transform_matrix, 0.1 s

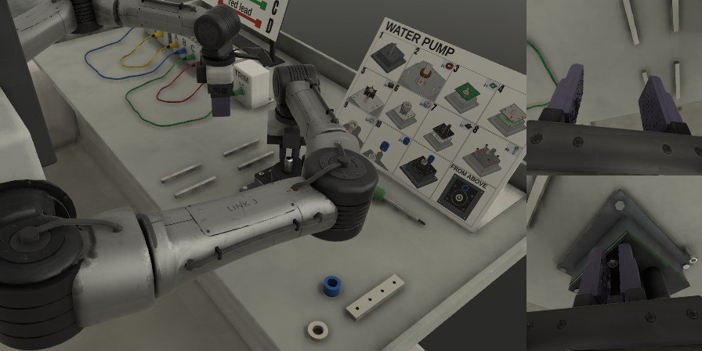R 567 11 62, -3 0 -100, 79 -62 -2, 14. L 517 194 125, -1 1 -100, -50 -87 0, 61. Base. Camera 30 -610 687, 47 62 -64, 80 -59 1
right matrix: 0.617 0.786 -0.025 0.567 0.786 -0.618 0.004 0.011 -0.013 -0.022 -1.000 0.062; gripper: 0.014
left matrix: 0.865 -0.501 -0.005 0.517 -0.501 -0.865 0.008 0.194 -0.008 -0.004 -1.000 0.125; gripper: 0.061
base: 0.000 0.000 0.000

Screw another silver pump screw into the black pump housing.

right matrix: 0.620 0.785 -0.001 0.581 0.785 -0.620 -0.005 0.013 -0.005 0.002 -1.000 0.063; gripper: 0.011
left matrix: 0.865 -0.501 -0.003 0.519 -0.501 -0.865 0.007 0.193 -0.006 -0.004 -1.000 0.126
